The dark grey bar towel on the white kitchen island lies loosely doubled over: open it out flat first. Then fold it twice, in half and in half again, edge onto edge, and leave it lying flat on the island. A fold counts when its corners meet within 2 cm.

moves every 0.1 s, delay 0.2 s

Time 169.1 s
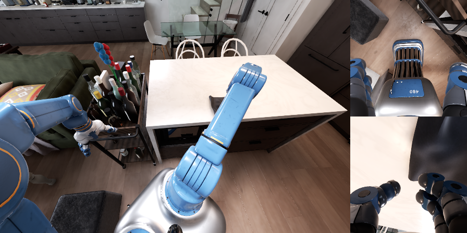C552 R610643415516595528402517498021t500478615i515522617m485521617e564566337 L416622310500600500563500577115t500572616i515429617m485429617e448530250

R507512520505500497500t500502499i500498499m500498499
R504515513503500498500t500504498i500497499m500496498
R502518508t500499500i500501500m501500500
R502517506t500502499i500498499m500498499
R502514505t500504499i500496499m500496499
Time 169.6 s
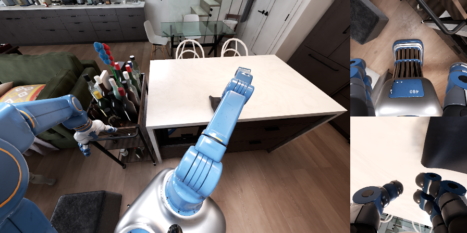C552 R614649428522590538403524500014t500481615i515519616m485518617e565580342 L416622310500600500563500577115t500572616i515429617m485429617e448530250

R501509502t500506497i500494498m500495498
Ri500495498m500495498
Rt500496502i500503501m500503501
R500499500i500503502m500504502
hold
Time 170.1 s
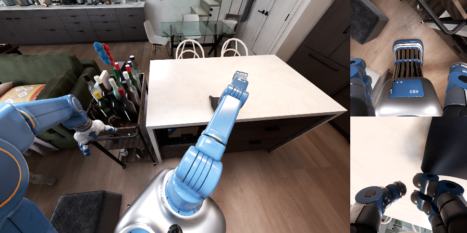C552 R614655430523589539403525500005t500486612i515514615m485513615e565588343 L416622310500600500563500577115t500572616i515429617m485429617e448530250

Rt500497502i500502502m500503502
R500501500
R500505500
R500511500
R500514500
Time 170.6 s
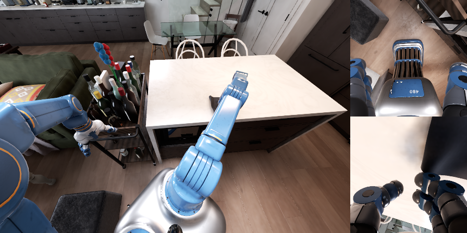C552 R614655430523589539403525500014t500481616i515518617m485517617e565589343 L416622310500600500563500577115t500572616i515429617m485429617e448530250

R500514500
R500511500
R500510500
R500506501
hold
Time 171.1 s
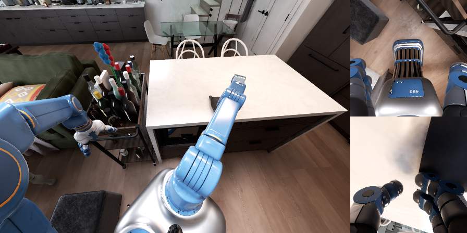C552 R614662430523589539403525500015t500481616i515518618m485517617e565594344 L416622310500600500563500577115t500572616i515429617m485429617e448530250

hold
hold
hold
Ri500502501
hold
hold
R500502500i501503501
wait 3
R499501499i501504502
R497502498
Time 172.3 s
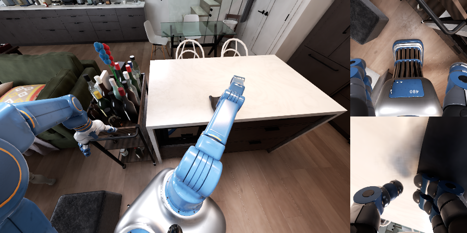C552 R614663430523589539403525500014t500481616i515516616m485518617e565596344 L416622310500600500563500577115t500572616i515429617m485429617e448530250

R496502498
R496501499i502505503
R497501499
hold
Ri503506503
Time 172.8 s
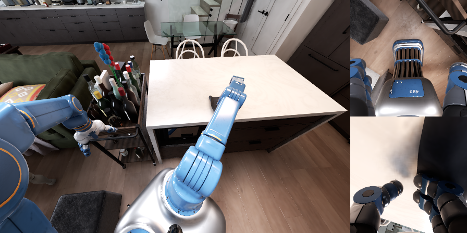C552 R613663430523589539403525500014t500481616i514516617m485518617e564592344 L416622310500600500563500577115t500572616i515429617m485429617e448530250

hold
Rt500499500i503508502m500502500
R499495500t500493500i503515502m500507500
R499486500t500487500i503523501m500513500
R499478499t500483500i502526499m500517500
R499475496499501501500t500484500i499515499m500516500
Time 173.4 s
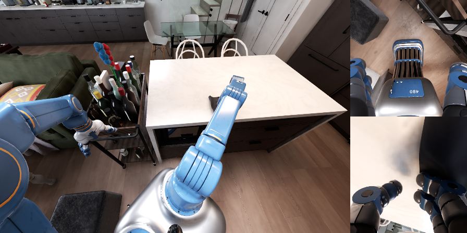C552 R612661429523589539403525500021t500478616i516523618m485520617e564590344 L416622310500600500563500577115t500572616i515429617m485429617e448530250

R496480485496502503500i498506499
R493485474493503505500t500494500i498500500
R491487467491503506500i499498500
R489488465491503507500
R489488464490504508500
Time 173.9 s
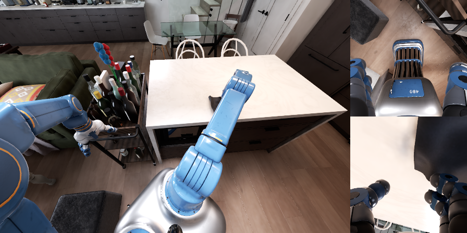C552 R610651421519593532402520502054t500461616i516539618m485537617e564577341 L416622310500600500563500577115t500572616i515429617m485429617e448530250

R489488463490504508500
R489489463490504507500
R489489464490504507500
R490490467490503507500
R491491471491503506500
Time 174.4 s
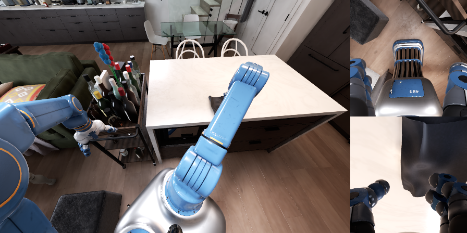C552 R604645402509599514401508507055t500461616i515538618m485538617e563561334 L416622310500600500563500577115t500572616i515429617m485429617e448530250

R493493477493503505500
R495494482495502504500
R497496489497501502500
hold
hold
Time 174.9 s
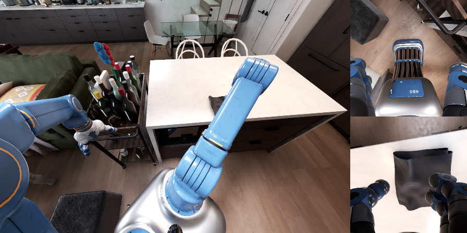C552 R600641389500600501401500511055t500461616i515538618m485538617e563553330 L416622310500600500563500577115t500572616i515429617m485429617e448530250

R500511499500498500500t500502500i500498500m500498500
R499521497500495501500t500507500i500492500m500493500
R499526495500494501500t500512500i500488500m500488500
R499526495500494500500t500503499i500497499m500498499
R499523496500496500500t500502500i500498500m500499500
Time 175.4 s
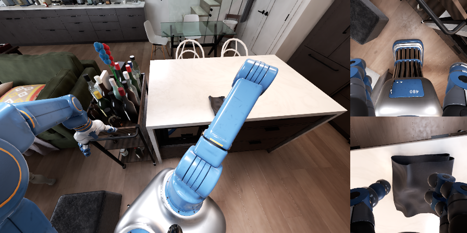C552 R600647388499600500400499506049t500464616i515535618m485535617e563555330 L416622310500600500563500577115t500572616i515429617m485429617e448530250

R499518497500498500500t500504500i500495500m500496500
R500515499500499500500t500504500i500497500m500497500
R500514500500499500500t500507498i500494498m500494499
R501514500t500503500i500497500m500497500
R500514499t500502499i500497499m500498499
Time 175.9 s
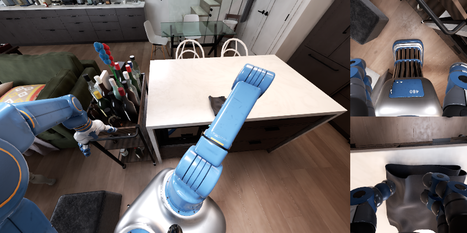C552 R599658386499600500400499501036t500470616i515529618m485529617e565559332 L416622310500600500563500577115t500572616i515429617m485429617e448530250

R500512499t500504499i500496499m500496499
R500510500t500500501i499500500m500499500
R500507500t500503499i500498499m500498499
Rt500499501i500501501m500500501
Rt500500501i500500501
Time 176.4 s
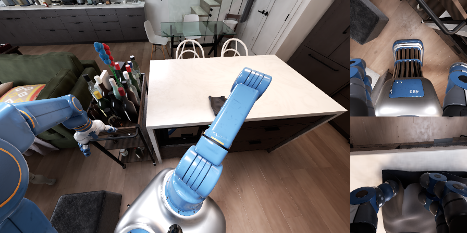C552 R599664386499600500400499501028t500474615i515525617m485525617e567563334 L416622310500600500563500577115t500572616i515429617m485429617e448530250

R500501500t500502500i500498500m500498500
Rt500503499i500497499
Rt500502499
Rt500501500i500499500
Rt500499501
R500502500m500500501
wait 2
Rt500498501i500501500
R498502500t500495501i500504500m500503500
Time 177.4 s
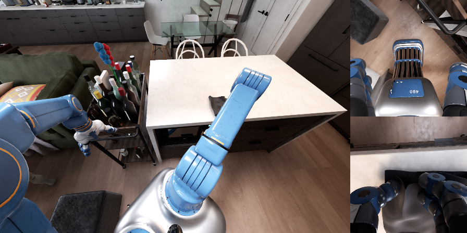C552 R599664386499600500400499500024t500477615i515523617m485524617e567564334 L416622310500600500563500577115t500572616i515429617m485429617e448530250

R496502499t500489501i500510501m500509500
R494502500t500485501i500514501m500514500
R494502500t500485501i500513501m500514501
R495502500t500486500i500509500m500513500
R496502499t500488500m500511500
R497502499t500490500m500509500
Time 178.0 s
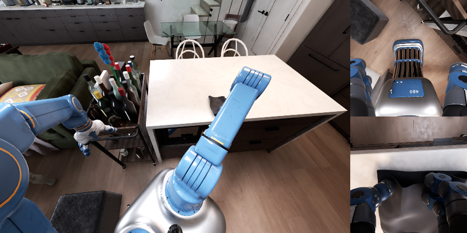C552 R597664386499600500400499500044t500467615i515533618m485533617e566563334 L416622310500600500563500577115t500572616i515429617m485429617e448530250

hold
Ri500502500
Rt500501500i500498500m500501500
Rt500507500i500495499m500496500
Rt500512499i500492499m500492500
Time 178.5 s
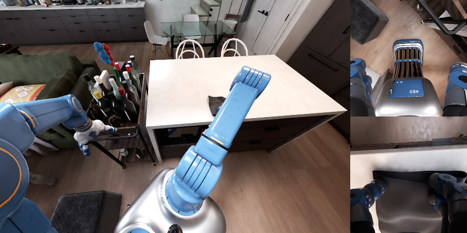C552 R596664386499600500400499501062t500455615i515538617m485541617e565562334 L416622310500600500563500577115t500572616i515429617m485429617e448530250

Rt500512498i500492498m500492499
R500495500t500506499i500497499m500495500
R500484500t500495501i500507501m500504501
R500476499t500485502i500517502m500513501
R500472497t500483501i500519501m500515500
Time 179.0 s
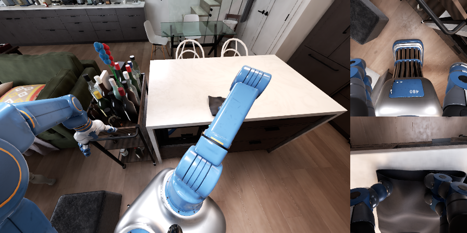C552 R596663386499600500400499501045t500466614i515531616m485535617e565562334 L416622310500600500563500577115t500572616i515429617m485429617e448530250

R501469491500499500500m500512500
R501465484500498500500
R501464480500497499500
R500466480
R500472483499498500500
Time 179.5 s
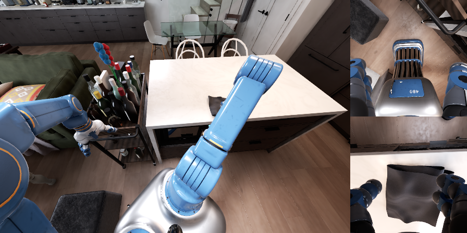C552 R596646381499600500400499498078t500449616i515549617m485549617e562551327 L416622310500600500563500577115t500572616i515429617m485429617e448530250

R500479487499498500500
R500487493
R500494497
hold
hold
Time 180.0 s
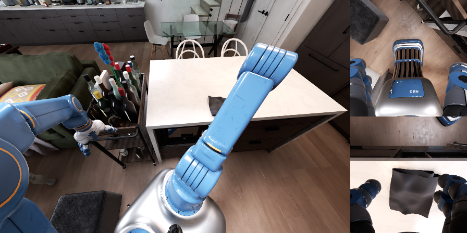C552 R596634374500600500400500495080t500448616i515550617m485550617e559540320 L416622310500600500563500577115t500572616i515429617m485429617e448530250

R501502501t500501500i500499500
R502510505500500502500t500507500i500493500m500494500
R503519509500500504500t500512500i500488500m500488500
R505528513500500506500
R506533515500500507500t500503500i500498500m500498500
R505532513500500507500t500501500i500499500m500499500
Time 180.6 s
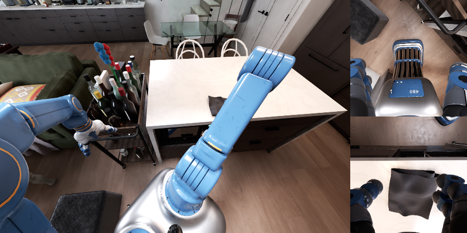C552 R597639376497600500400497495071t500453616i515546617m485547618e561544322 L416622310500600500563500577115t500572616i515429617m485429617e448530250

R504526512500500506500t500501500i500499500m500499500
R502520509500500504500t500505500i500496500m500495500
R502515506500500503500t500502500i500498500m500498500
R501507503t500502500i500498500m500498500
R501502501t500506499i500495499m500495499
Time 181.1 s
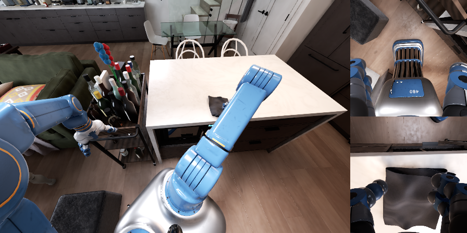C552 R599654383486599499401486495060t500459616i515541617m485541618e569560329 L416622310500600500563500577115t500572616i515429617m485429617e448530250

Rt500501500i500499500m500498500
Ri500499500m500499500
R500501500
R500505500t500498500
R500510499
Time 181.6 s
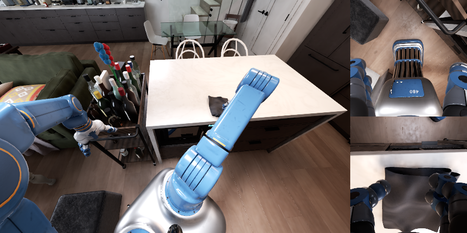C552 R600656384484599499401484495053t500462616i515538617m485537617e570562330 L416622310500600500563500577115t500572616i515429617m485429617e448530250

R501513499
R501513499
R500512500
R500510500
R500505500
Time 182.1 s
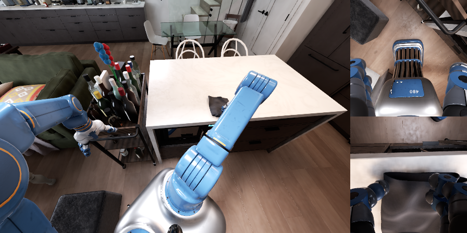C552 R600662384484599499401484495055t500460616i515538617m485538617e571565331 L416622310500600500563500577115t500572616i515429617m485429617e448530250

hold
hold
hold
R500501499t500500501
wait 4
R501501499
R503501499
R505501499t500499500
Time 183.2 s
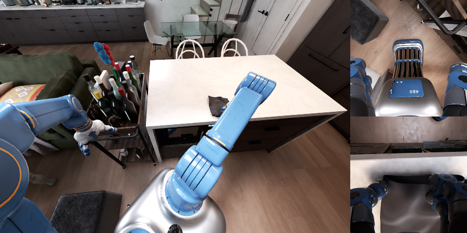C552 R600664384485599499401485495054t500461616i515538617m485538617e571567332 L416622310500600500563500577115t500572616i515429617m485429617e448530250

R506502499
R507502499t500498500
R507502499t500497500
R505502500
R503502500t500496501
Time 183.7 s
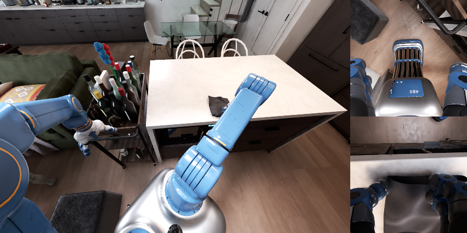C552 R602664384485599499401484495053t500462616i515538617m485538617e572568332 L416622310500600500563500577115t500572616i515429617m485429617e448530250

Rt500495501
hold
Rt500494501
R501496500t500489501i500505501m500505500
R501486500t500481500i500511500m500511500
R500477499t500481499i500516500m500516500
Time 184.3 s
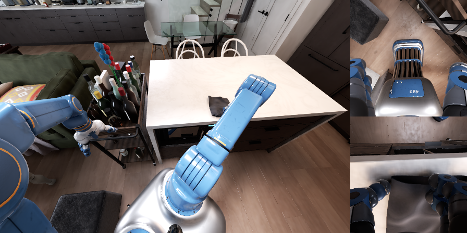C552 R603664384485599499401485495054t500461616i515538617m485538617e573569332 L416622310500600500563500577115t500572616i515429617m485429617e448530250

R499473497501500499500t500487499i500515500m500515500
R496470494501500497500t500494500
R492466488500500494500t500499500
R490465484500500493500
R489466484500500493500
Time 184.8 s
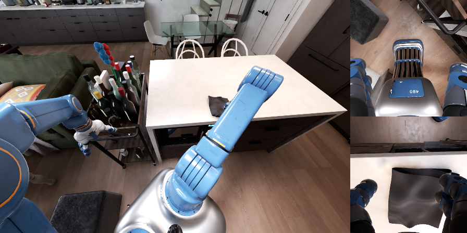C552 R602650382488599500401488495089t500442616i515554618m485554618e570559328 L416622310500600500563500577115t500572616i515429617m485429617e448530250

R491472486500500494500
R494479490500500495500
R496486494500500497500
R498493497
hold
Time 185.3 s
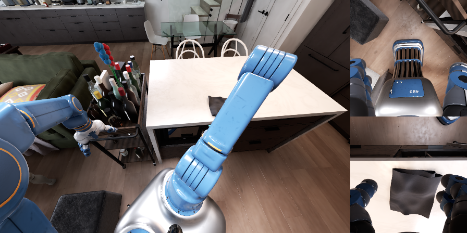C552 R597635375500600501400500496090t500443616i515556618m485555618e560541321 L416622310500600500563500577115t500572616i515429617m485429617e448530250

hold
hold
R500507503501500500500t500506500i500496500m500495500
R500514507503501500500t500511500i500490500m500490500
R501517509503502500500t500512500i500489500m500489500
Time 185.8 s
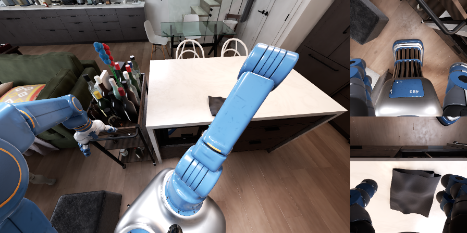C552 R597635374500600501400500496090t500443616i515556618m485555618e559540320 L416622310500600500563500577115t500572616i515429617m485429617e448530250

R501517509503503501500t500512500i500489500m500489500
R500517509503503501500t500512500i500489500m500489500
R500517508504502500500t500512500i500489500m500488500
R501517508504502500500t500511500i500488500m500488500
R501517508503503500500t500505500i500492500m500495500
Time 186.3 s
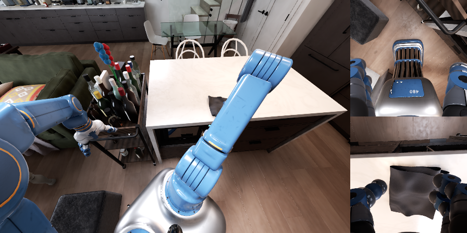C552 R597644379499600506400499500061t500458616i515542618m485542618e561545323 L416622310500600500563500577115t500572616i515429617m485429617e448530250

R501517508503503500500t500505500i500494500m500494500
R500516508503502500500t500502499i500498499m500498499
R500515507503502500500t500505499i500497499m500495499
R500512507503501500500t500501500m500499500
R500507504502501500500t500504499i500496499m500497499
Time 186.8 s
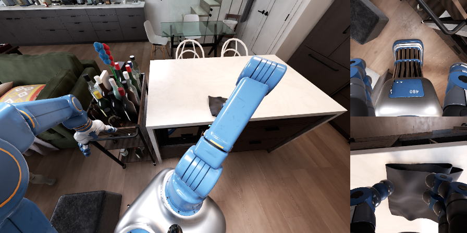C552 R597653383499599512400499504043t500467616i515533618m485533617e564550326 L416622310500600500563500577115t500572616i515429617m485429617e448530250

Rt500499500i500499500m500499500
hold
hold
R500506500t500499501
R500512500
R500514500
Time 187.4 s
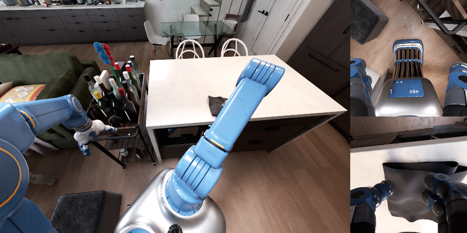C552 R597656385499599514400499505040t500468615i515531617m485531617e565553327 L416622310500600500563500577115t500572616i515429617m485429617e448530250

R500514499
R500512499
R500511500
R501506500
hold
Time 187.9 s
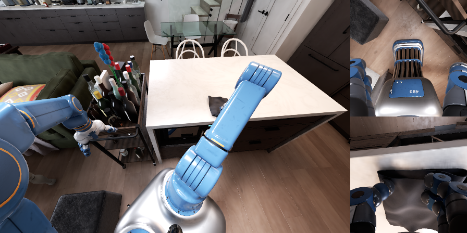C552 R597663385499599514400499505040t500468616i515531617m485531617e567557329 L416622310500600500563500577115t500572616i515429617m485429617e448530250

hold
hold
Ri500500501
R500503500t500499500
hold
Ri500499500
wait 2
Rt500494500i500505500m500505500
R502503499t500487500i500512500m500510500
R504503499500500501500t500483500i500515500m500511501
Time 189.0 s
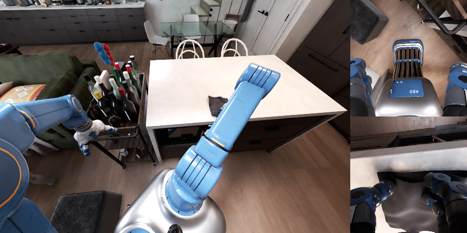C552 R597664385500599514400499505040t500468616i515530617m485531617e567558330 L416622310500600500563500577115t500572616i515429617m485429617e448530250

R505504499t500484499i500516499m500509500
R505504499500500501500t500486499i500514499
R505504499i500512500
R503503500500500501500t500500501
Rt500504501i501501501m500498500
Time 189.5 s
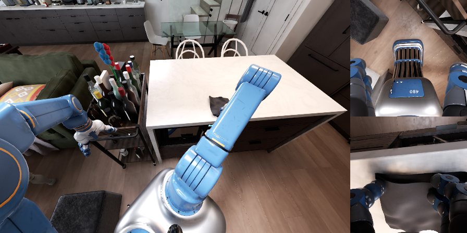C552 R599665385499599514400498505065t500453615i515542616m485541617e568559330 L416622310500600500563500577115t500572616i515429617m485429617e448530250

Rt500509501i501494501m500494500
Rt500511499i500489500m500491499
Rt500511499
Ri500490500m500493499
hold
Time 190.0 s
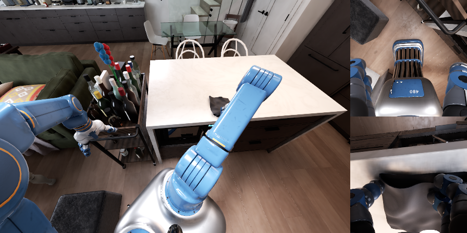C552 R600665385498599515400497505063t500456616i515544617m485539617e569559329 L416622310500600500563500577115t500572616i515429617m485429617e448530250

R502501499t500502500
R502492499t500496501i501501501m500504501
R501482499t500487502i501512502m500515502
R500474498499499499500t500481501i500519501m500522501
R499471495498498500500t500483500i500518500
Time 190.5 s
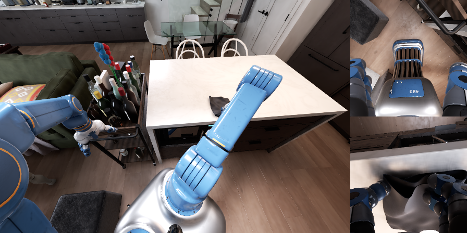C552 R600664385497599514400497505049t500463615i515536617m485533617e569559329 L416622310500600500563500577115t500572616i515429617m485429617e448530250

R497467489496497499500i500512499m500513499
R495464484494496499500
R494464482493495499500
R495468483493495499500
R496475487494496499500
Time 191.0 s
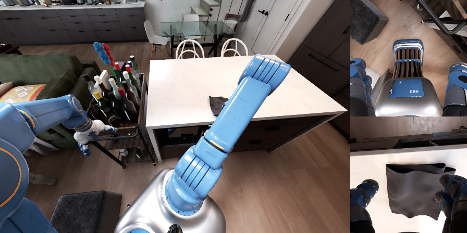C552 R599647380499600509400499501088t500444616i515554618m485554618e564548324 L416622310500600500563500577115t500572616i515429617m485429617e448530250

R497481491496498499500
R499489495497499499500
hold
hold
hold
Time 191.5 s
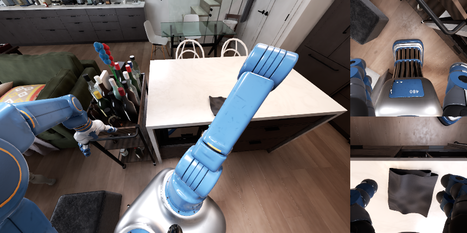C552 R597635374501600500400501495090t500443616i515555617m485555617e559540320 L416622310500600500563500577115t500572616i515429617m485429617e448530250

R494505503t500503500i500497500m500497500
R489510506501501499500t500509500i500492500m500492500
R486512508500502499500t500513500i500488500m500488500
R487512509500502499500t500512500i500488500m500488500
R487512509500502498500t500512500i500488500m500488500
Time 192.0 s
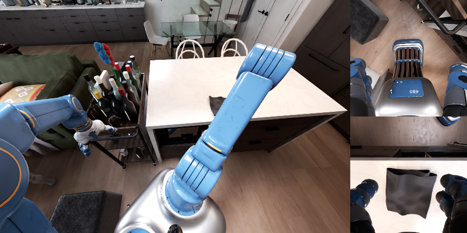C552 R594637376501600500400501496085t500445616i515553617m485553617e558541321 L416622310500600500563500577115t500572616i515429617m485429617e448530250

R487511508t500512500i500488500m500488500
R487511508500502499500t500512500i500488500m500488500
R487512508500502498500t500512500i500488500m500488500
R487512508t500512500i500488500m500488500
R487511508500501499500t500512500i500487500m500488500
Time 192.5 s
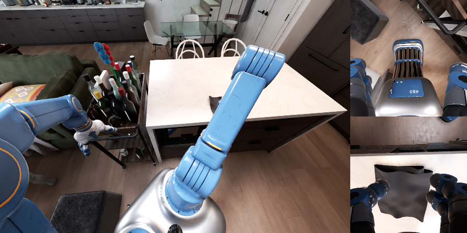C552 R587643380504600499400504499052t500462616i515537618m485537618e556543325 L416622310500600500563500577115t500572616i515429617m485429617e448530250

R487512507500502499500t500512500i500487500m500487500
R489513507500502499500t500502499i500498499m500498499
R493514505501501499500t500505498i500495498m500495498
R496514502t500504500i500495500m500495500
R499509500t500503499i500497499m500497499
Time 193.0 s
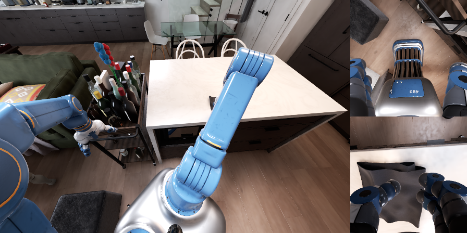C552 R580650384506600499400506502023t500477616i515523618m485523618e554547330 L416622310500600500563500577115t500572616i515429617m485429617e448530250

Rt500505498i500495498m500495498
Rt500501500i500497500m500497500
Rt500501500i500498500m500498500
Rt500499501i500500501m500500501
Rt500501500
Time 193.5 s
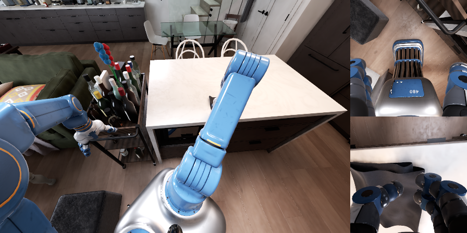C552 R579654385507600500400507503014t500481614i515518617m485518616e554549331 L416622310500600500563500577115t500572616i515429617m485429617e448530250

Rt500499501
Rt500501500i500499500m500499500
Rt500503499i500496499m500497499
Rt500506497i500494498m500494498
Rt500499501i500500501m500500501
R500500500i500502501
R500505500
R500510500t500498501
R500513500m500501500
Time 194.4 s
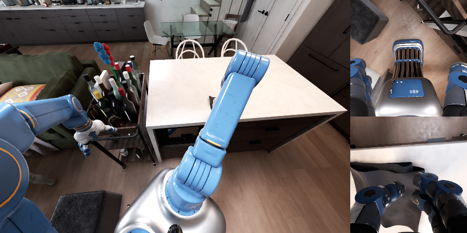C552 R579654385507600500400507503010t500483615i515515617m485516617e554549331 L416622310500600500563500577115t500572616i515429617m485429617e448530250

R500513500
R500514499
R501514499
R501512500
R500510500
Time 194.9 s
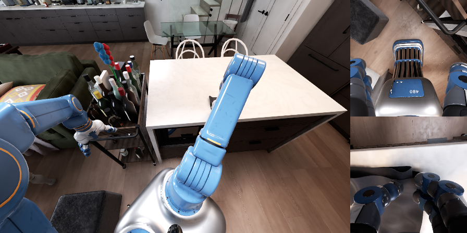C552 R579661385507600500400507503014t500481616i515517617m485517617e555552334 L416622310500600500563500577115t500572616i515429617m485429617e448530250

R500505500
hold
hold
hold
hold
Ri500501500
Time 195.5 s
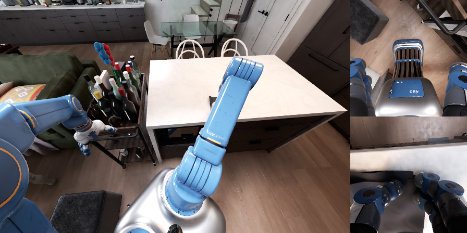C552 R579664385507600500400507503014t500481616i515518617m485517617e556555335 L416622310500600500563500577115t500572616i515429617m485429617e448530250

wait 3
Rt500495500i500505500m500506500
R503503499499500501500t500488500i500512500m500513500
R506503499499500502500t500480500i500520500m500520500
R507502499500500502500t500474499i500527499m500527499
R507502499t500468497i500524499m500526498
R506502499500500502500t500466495i500519500m500520500
R506501499t500465492i500517500m500517500
R506502500t500469491i500522500m500516500
